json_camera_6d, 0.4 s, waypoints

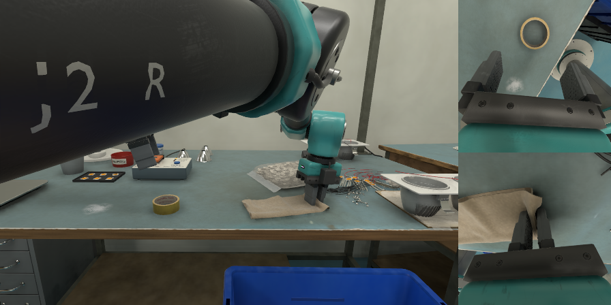R 224 122 628, -9 97 21, 97 4 24, 11. L -189 10 557, 25 93 28, 22 23 -95, 90. Camera 277, 1 -97 -23
{"right": {"position": [0.224, 0.122, 0.628], "rotation": [-0.221, -0.229, 0.948, 0.971, 0.042, 0.236], "gripper": 0.011}, "left": {"position": [-0.189, 0.010, 0.557], "rotation": [0.944, -0.297, 0.146, 0.219, 0.230, -0.948], "gripper": 0.090}}

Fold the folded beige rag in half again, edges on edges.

{"right": {"position": [0.218, 0.124, 0.627], "rotation": [-0.221, -0.229, 0.948, 0.969, 0.059, 0.240], "gripper": 0.005}, "left": {"position": [-0.188, 0.010, 0.557], "rotation": [0.944, -0.297, 0.145, 0.219, 0.230, -0.948], "gripper": 0.090}}
